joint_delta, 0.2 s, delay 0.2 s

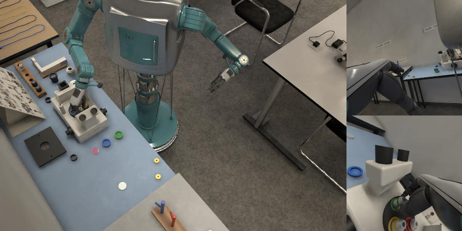R joints 6 32 -33 117 -3 -80 59, 400 -233 128, 0 0 -100, 95 -30 0, 10, tips 13 29 125, 16 63 125, 6 44 71. L joints -46 4 59 82 124 -94 -88, 45 399 150, 46 -58 -67, -83 -1 -55, 96, tips 15 12 123, 21 -106 124, 4 -106 125. Torso joints 421. Base. Camera 1150 403 1471, -54 -10 -84, -27 96 6

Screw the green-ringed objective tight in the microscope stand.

R500500500500500500500505t495497499i507503499m500500499 B500500500
